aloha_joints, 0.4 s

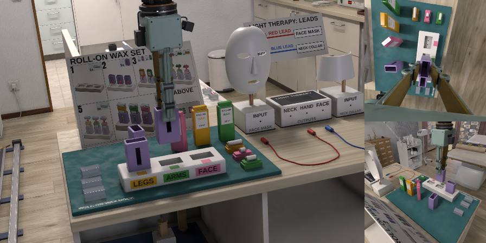R joints 35 39 90 0 52 -35, 711 -475 196, -2 1 -100, 0 -100 -1, 35. Torso joints 155. Camera 445 -1718 609, 22 92 -33, 96 -27 -8
[0.608, 0.682, 1.578, -0.003, 0.900, -0.608, 0.20, 0.155]

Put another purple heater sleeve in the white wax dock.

[0.609, 0.719, 1.629, -0.006, 0.789, -0.602, 0.14, 0.155]
